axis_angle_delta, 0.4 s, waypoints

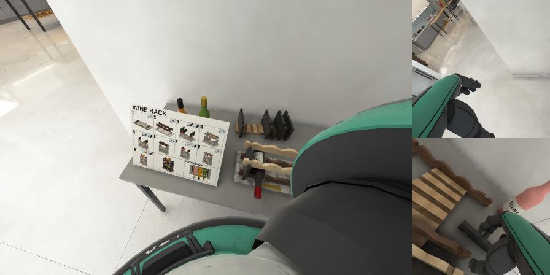R -79 -694 75, 5 4 -100, -53 -85 -6, 44, tips 15 18 124, 24 76 125, 7 76 125, -10 40 65, -22 39 59. L 484 356 567, 0 0 -100, -100 0 0, 96, tips 15 12 123, 21 -106 124, 4 -106 125, -13 -107 122, -28 -104 102. Base. Head -27 50. Camera 79 -35 657, 55 -29 -78, -45 -89 1

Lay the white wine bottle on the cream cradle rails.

right position: 12.3 6.3 6.2; rotation: 0.20 -0.49 0.85 23.1; gripper: 7.9; thumb: 0.0 -1.8 0.0; index: 0.0 1.7 0.0; middle: 0.0 1.7 0.0; ring: 0.0 0.0 0.0; little: 0.0 0.0 -0.1
left position: 0.0 0.0 0.0
base: 0.0 0.0 0.0
head: 0.1 0.0
